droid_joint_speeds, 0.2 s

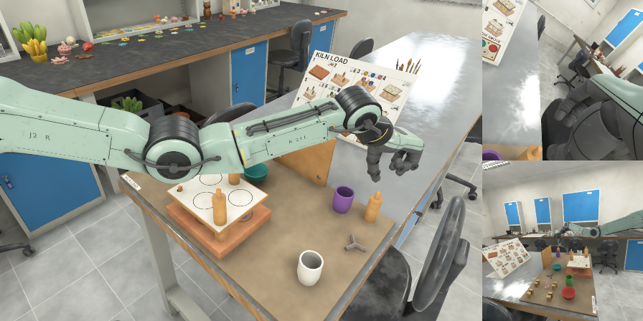R joints 30 62 43 9 -58 -12, 857 -397 185, 16 -6 -98, 93 -34 18, 41, tips 19 26 149, 31 86 151, 9 86 150, -13 48 80. Torso joints 646. Base. Camera 215 -606 645, 51 61 -60, 77 -64 0

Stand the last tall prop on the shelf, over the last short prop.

[0.00, -0.02, 0.04, 0.00, -0.02, 0.01, 0.65, 0.000, 0.000, 0.000, 0.000, 0.000, 0.000, 0.000, 0.000, 0.000, 0.000, 0.000, 0.000, -0.080, 0.000, 0.000, 0.00]
